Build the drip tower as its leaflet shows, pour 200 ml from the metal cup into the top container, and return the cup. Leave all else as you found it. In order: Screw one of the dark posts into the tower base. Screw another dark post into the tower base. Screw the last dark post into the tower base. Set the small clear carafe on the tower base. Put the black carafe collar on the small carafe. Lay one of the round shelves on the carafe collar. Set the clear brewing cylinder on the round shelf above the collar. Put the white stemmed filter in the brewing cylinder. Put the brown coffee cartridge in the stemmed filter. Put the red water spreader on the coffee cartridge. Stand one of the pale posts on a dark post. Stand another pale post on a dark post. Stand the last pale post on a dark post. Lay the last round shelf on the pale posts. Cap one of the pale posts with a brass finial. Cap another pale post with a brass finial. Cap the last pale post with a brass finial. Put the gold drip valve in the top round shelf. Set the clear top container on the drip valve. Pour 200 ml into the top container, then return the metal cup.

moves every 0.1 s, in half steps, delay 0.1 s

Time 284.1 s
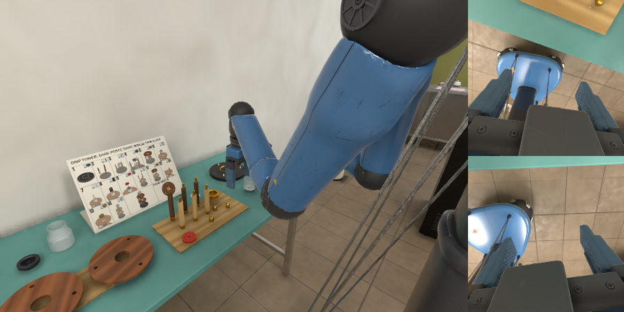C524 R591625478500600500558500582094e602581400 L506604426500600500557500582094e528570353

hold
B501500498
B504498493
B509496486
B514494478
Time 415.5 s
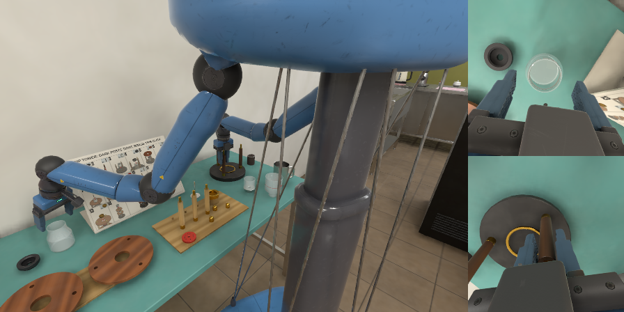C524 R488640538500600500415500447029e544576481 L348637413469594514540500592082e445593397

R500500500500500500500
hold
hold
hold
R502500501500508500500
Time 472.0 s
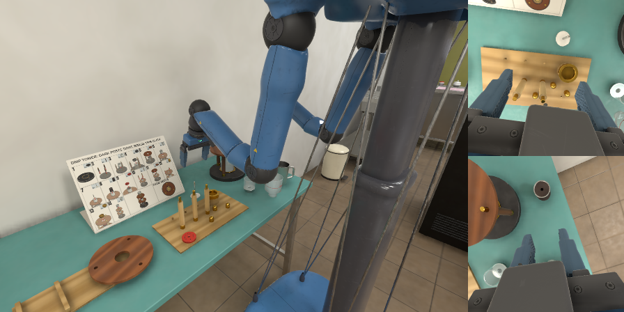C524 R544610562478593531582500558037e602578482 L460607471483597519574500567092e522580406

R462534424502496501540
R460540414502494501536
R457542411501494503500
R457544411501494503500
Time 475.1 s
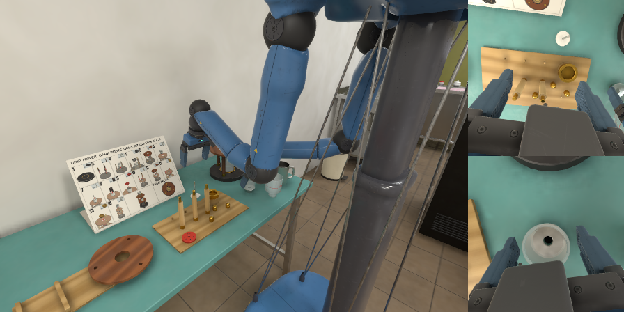C524 R520655510471591531574500567083e610581466 L460607471483597519574500567092e522580406

R502500501500500500460
R500500500500500500460
R500500500500500500490
R500500500500500500490
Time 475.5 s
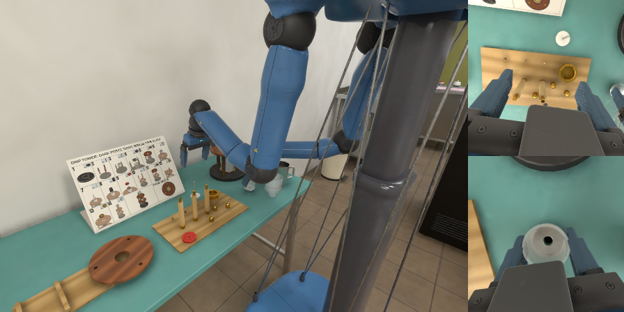C524 R520655510471591531574500567057e610581466 L460607471483597519574500567092e522580406

R500496500500500500490 L499502502500500500460
R500478500 L498514510500502500460
R500454500502498501500 L497528523498504499460
R497428503 L494542536497508497500
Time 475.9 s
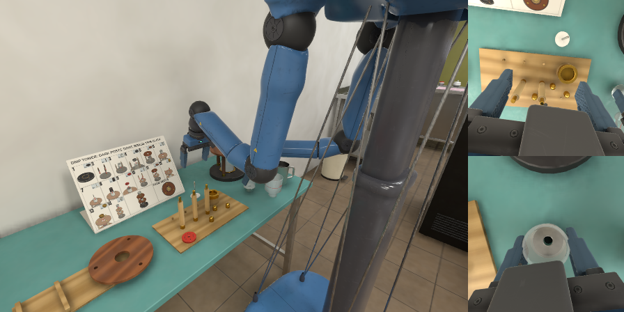C524 R520650510471591531573500568057e611581465 L460610473483597519575500566081e521580407

R492408508504496502500 L492554546497510497460
R486400518503494503500 L491564553497512497465
R478400528 L490570556496514498500
R468402541502496501500 L490568556496514498500
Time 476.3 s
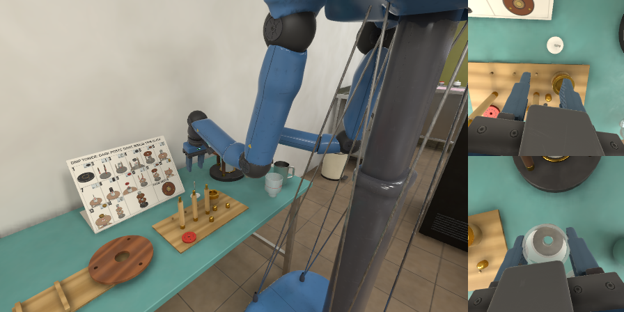C524 R518629514468589532571500570057e610581466 L458624485488598517581500559032e516578414

R462410551502494501500 L489560552497512497500
R457422562502494501500 L490554539499510497500
R453434572500494500500 L493548527498508499500
R453452582500494500500 L498536516498506499500
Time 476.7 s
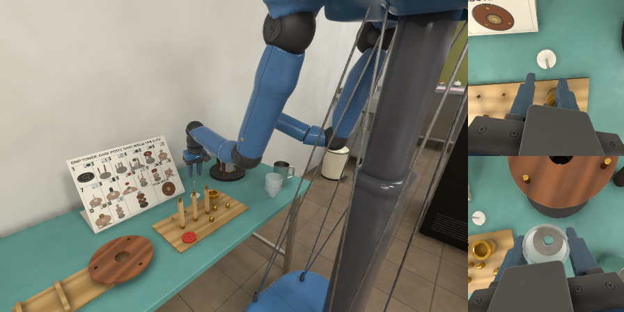C524 R508611527467589530568500574057e597579474 L455637494491598515585500552032e511575422

R454468589500494500500 L499526508500504500500
R456488590501494498500 L499514502
R457504588499494497500
R461514575 L500500500500500500500
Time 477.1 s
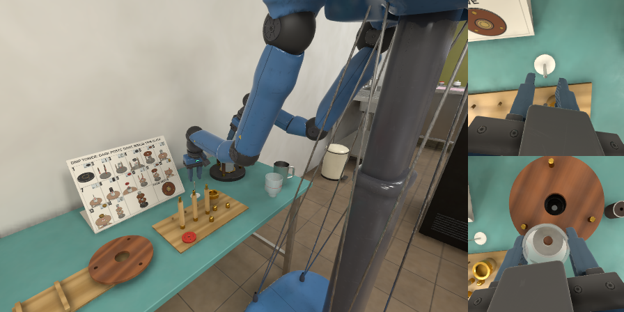C524 R498608547467590528564500577057e582572486 L455641495491598515586500551032e510575423

R465516559498496499500
R475518539
R486516524500498500500 L501498498
R494510510
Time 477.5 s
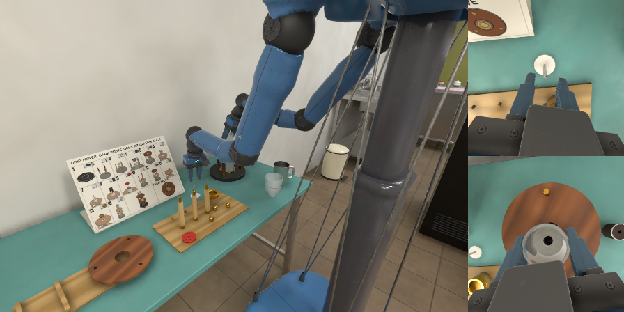C524 R492612557467591526562500578057e575566494 L455641495491598515586500551032e510575423

hold
R501500498
hold
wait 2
L500500500
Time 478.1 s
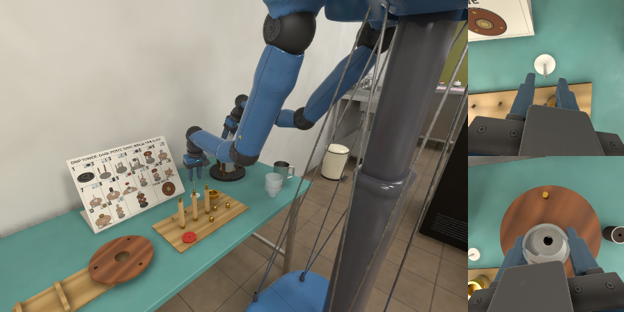C524 R492613557467590526562500578057e575566494 L455641495491598515586500551032e510575423

L499500502
hold
hold
hold
R500506500
